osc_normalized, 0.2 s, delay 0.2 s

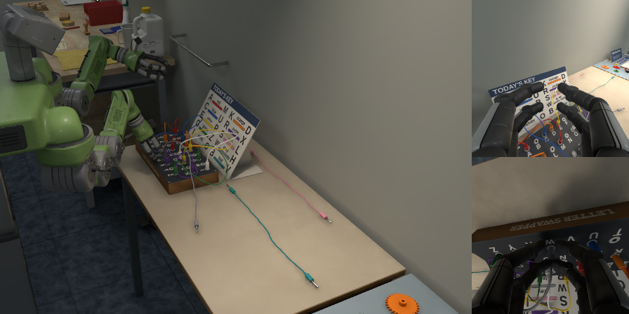R 475 333 83, 43 -8 -90, 17 98 -1, 13, tips 18 -14 147, 18 14 147, -18 10 147, -18 -8 146. L 559 451 360, 77 -56 -31, -59 -81 1, 21, tips 18 18 147, 18 -18 147, -18 -19 146, -18 19 147. Base. Camera -60 -1360 1051, 40 78 -49, 89 -45 1

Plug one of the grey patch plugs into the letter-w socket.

[-0.002, -0.002, 0.034, 0.000, 0.000, 0.000, 0.68, 0.000, -0.012, 0.000, 0.000, 0.012, 0.000, 0.000, 0.062, 0.002, 0.000, -0.065, 0.004, 0.000, 0.000, 0.000, 0.000, 0.000, 0.000, 0.67, 0.000, 0.000, 0.000, 0.000, 0.000, 0.000, 0.000, 0.000, 0.000, 0.000, 0.000, 0.000, 0.000, 0.000, 0.000]
